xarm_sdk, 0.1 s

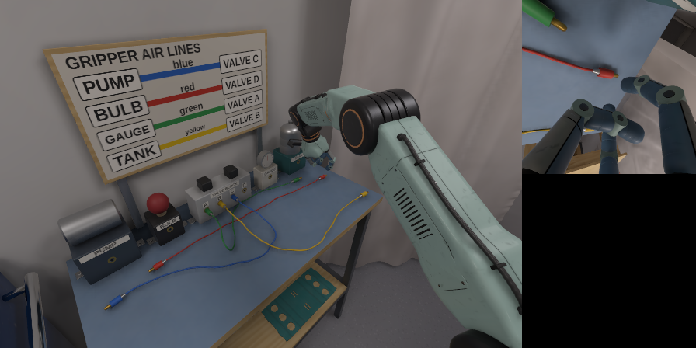R 448 -494 63, -15 -37 -92, -34 -85 40, 36, tips 0 28 103, 21 12 147, -22 13 147. Base. Camera 142 269 564, 51 -66 -55, -80 -60 -3
arm.set_servo_cartesian([448.2, -493.8, 62.7, 156.6, 0.2, -21.8])
arm.set_gripper_position(215)
arm.move_thumb(0.0, 28.4, 102.5)
arm.move_index(21.3, 12.1, 146.6)
arm.move_middle(-21.7, 12.6, 146.8)
base.move(0.0, 0.0, 0.0)

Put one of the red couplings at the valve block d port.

arm.set_servo_cartesian([448.5, -493.5, 58.7, 156.6, 0.3, -21.0])
arm.set_gripper_position(213)
arm.move_index(22.1, 12.2, 146.6)
arm.move_middle(-21.8, 12.7, 146.7)
